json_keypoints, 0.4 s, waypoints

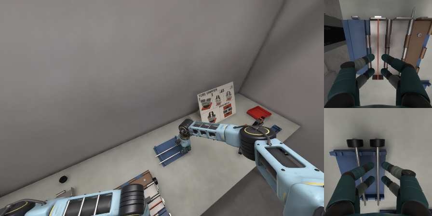R 515 -212 60, -1 0 -100, -94 -34 0, 15, tips 19 -15 131, 19 15 131, -19 15 131, -19 -15 131. L 228 55 135, 1 0 -100, 94 34 1, 14, tips 19 15 131, 19 -15 131, -19 -15 131, -19 14 131. Base. Camera 137 -14 769, 74 -12 -66, -16 -99 0
{"right": {"points": [515.5, -212.2, 180.3, 531.1, -206.2, 60.2, 498.6, -217.9, 60.4], "thumb": [18.6, -15.4, 131.0], "index": [18.6, 15.4, 131.2], "middle": [-18.6, 15.4, 131.2], "ring": [-18.6, -15.2, 131.4]}, "left": {"points": [226.7, 55.4, 255.2, 243.9, 60.6, 135.3, 212.1, 49.1, 135.0], "thumb": [18.6, 14.9, 130.7], "index": [18.6, -15.1, 131.1], "middle": [-18.6, -15.3, 130.8], "ring": [-18.6, 14.4, 130.9]}, "base": [0.0, 0.0, 0.000]}

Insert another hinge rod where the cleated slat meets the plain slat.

{"right": {"points": [514.8, -211.4, 174.6, 531.5, -206.5, 54.6, 499.3, -217.9, 54.5], "thumb": [18.6, -15.3, 131.0], "index": [18.6, 15.3, 131.1], "middle": [-18.6, 15.5, 131.2], "ring": [-18.6, -15.3, 131.4]}, "left": {"points": [228.0, 55.6, 254.5, 244.7, 60.7, 134.6, 212.8, 49.4, 134.5], "thumb": [18.6, 15.0, 130.7], "index": [18.6, -15.4, 131.1], "middle": [-18.6, -15.9, 130.8], "ring": [-18.6, 15.3, 130.9]}, "base": [-0.1, -0.1, -0.001]}
